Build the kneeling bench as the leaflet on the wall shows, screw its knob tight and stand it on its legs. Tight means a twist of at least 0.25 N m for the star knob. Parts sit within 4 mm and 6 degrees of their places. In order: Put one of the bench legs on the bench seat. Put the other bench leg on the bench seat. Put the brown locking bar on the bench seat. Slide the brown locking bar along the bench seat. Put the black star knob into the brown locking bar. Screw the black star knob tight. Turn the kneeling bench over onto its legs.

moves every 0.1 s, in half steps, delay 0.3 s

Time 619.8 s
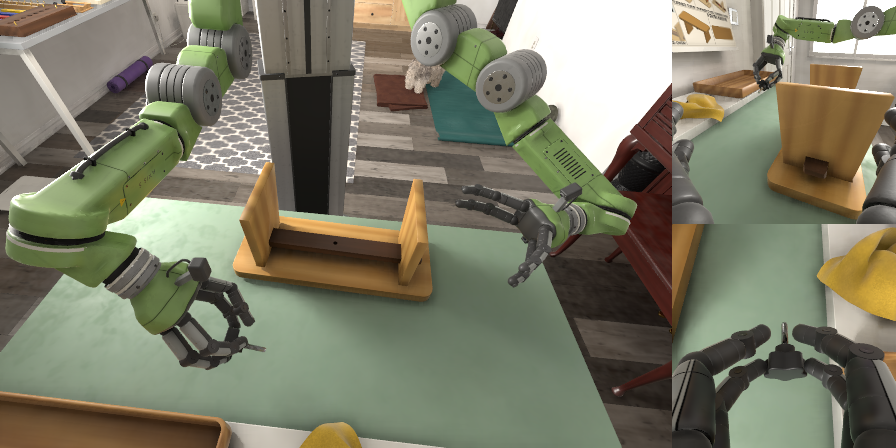C548 R467615295561578485497484401018t519481645i518515644m482527647r482475647e436567381 L568602336402500479479500598126t518591635i518409636m482409636r482591636e585563399

R537476517491484527500t500504498i500494497m500470488r500530487
R535478518491484527500t500497501i500503502m500480493r500521493
R536482520491484525500t500490503i500513505m500490497r500510497
R534484521491484525500t500488504i500517506m500495499r500505499
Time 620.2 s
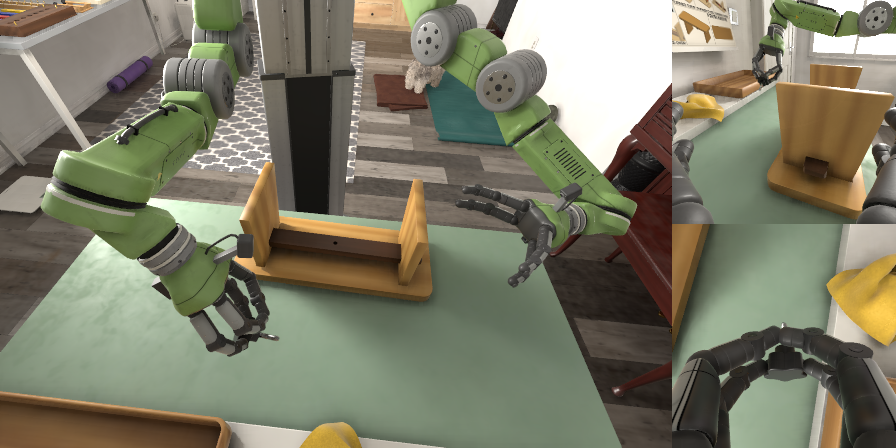C548 R474610297547587486513477403000t519492641i518503639m482525646r482476646e443565383 L568602336402500479479500598126t518591635i518409636m482409636r482591636e585563399

R532488522491484527500t500493503i500510504m500491498r500509498
R530490522490484528500t500506498i500493497m500480494r500520493
R529494525489484526500t500518492i500476488m500467486r500533485
R528496527491484525500t500522489i500469482m500459479r500542478
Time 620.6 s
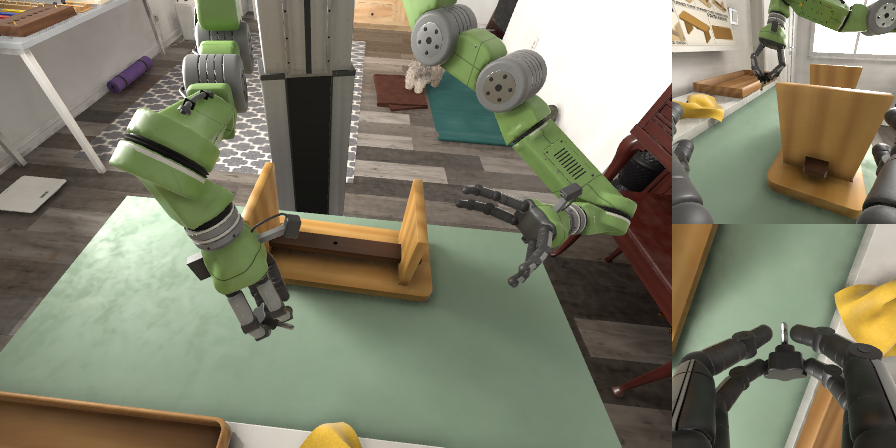C548 R481607301530594484529475408018t519481645i518516644m482527647r482475647e449564386 L568602336402500479479500598126t518591635i518409636m482409636r482591636e585563399

R528500532491484527500t500513494i500482490m500462482r500538481e526514517 Le499500498
R527500536491484527500t500504499i500494498m500470488r500530487
R528500543491484525500t500497501i500503502m500479493r500521493
R529500546491484525500t500491503i500512505m500489497r500511497
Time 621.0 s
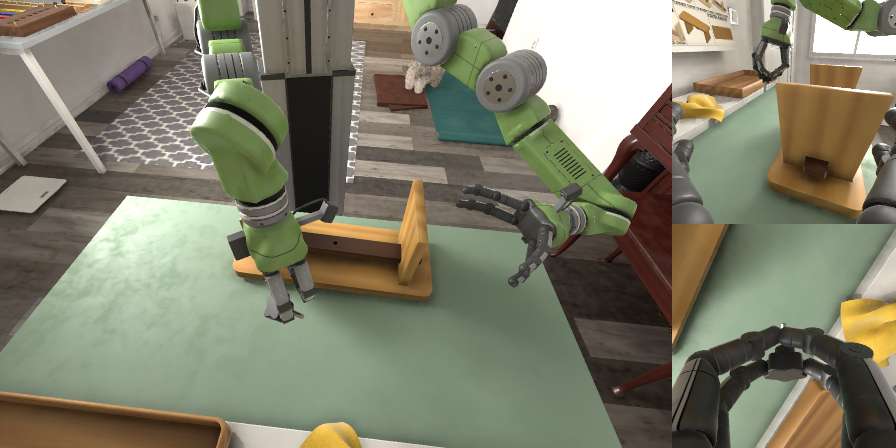C548 R487606306513597479545475414000t519492641i518502638m482525646r482477646e455565390 L568602336402500479479500598126t518591635i518409636m482409636r482591636e585563399

R528500549490484528500t500488504i500517506m500495499r500505499
R527500552490484528500t500493503i500510504m500491498r500509498
R528498553491484525500t500505498i500494497m500481494r500520493
R527498556491484525500t500517493i500477489m500468487r500532486
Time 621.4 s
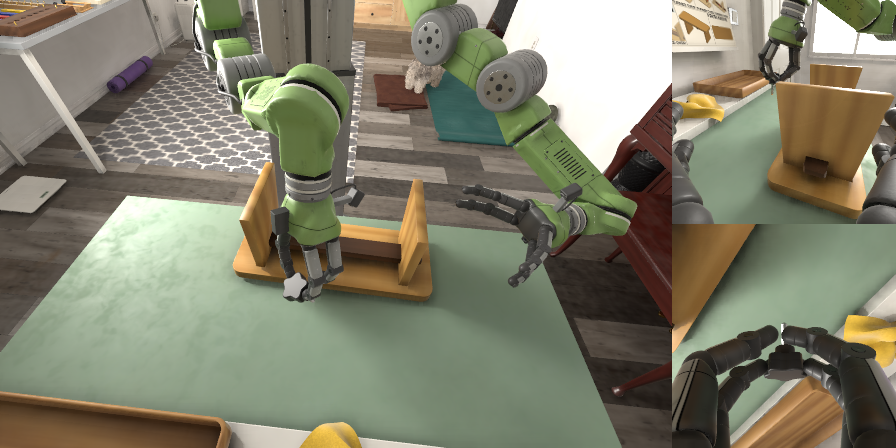C548 R493606315497596473559480422007t519486643i518509642m482526646r482476647e460568397 L568602336402500479479500598126t518591635i518409636m482409636r482591636e585563399

R523500558491484527500t500520490i500472484m500461481r500539480
R519502557493486525500t500512494i500483491m500463483r500536482
R515502559494488522500t500503499i500496499m500472489r500528489
R514504563494490517500t500496502i500505503m500481494r500519494
